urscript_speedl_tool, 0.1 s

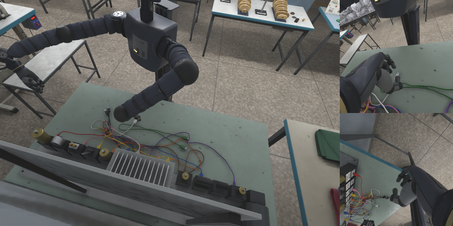R -680 709 619, 84 34 -41, -31 94 15, 10, tips 18 29 107, 18 65 108, 6 43 74, -10 41 66, -22 40 59. L -131 751 501, 25 96 7, 25 0 -97, 14, tips 17 -27 107, 17 -67 107, 6 -44 74, -10 -40 66, -22 -39 59. Base. Camera 862, 4 82 57, 100 -5 0

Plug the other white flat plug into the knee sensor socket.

speedl(in_tool([0.000, 0.000, 0.000, 0.00, 0.00, 0.00]), a=5) # right
rq_move(227) # right
set_thumb([0.000, 0.000, 0.000]) # right
set_index([0.000, 0.000, 0.000]) # right
set_middle([0.000, 0.000, 0.000]) # right
set_ring([0.000, 0.000, 0.000]) # right
set_little([0.000, 0.000, 0.000]) # right
speedl(in_tool([-0.029, -0.028, 0.032, 0.17, 0.03, -0.62]), a=5) # left
rq_move(218) # left
set_thumb([0.000, 0.000, 0.000]) # left
set_index([0.000, 0.000, 0.000]) # left
set_middle([0.000, 0.000, 0.000]) # left
set_ring([0.000, 0.000, 0.000]) # left
set_little([0.000, 0.000, 0.000]) # left
set_base([0.000, 0.000, 0.00])
